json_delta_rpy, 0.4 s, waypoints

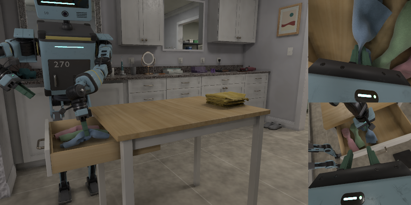R 522 -222 884, 10 71 -69, 99 -13 0, 42. L 615 -2 687, 23 13 -96, -97 0 -23, 9. Base. Camera 1630 -150 1017, -87 45 -18, 46 89 -1

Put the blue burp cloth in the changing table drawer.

{"right": {"position": {"x": 0.0, "y": -0.1, "z": 0.0}}, "left": {"position": {"x": -0.1, "y": 1.5, "z": -10.1}, "rotation": {"roll": -1.4, "pitch": 0.2, "yaw": -0.6}}, "base": {"forward": 0.0, "left": 0.1, "turn_left": 0.0}}
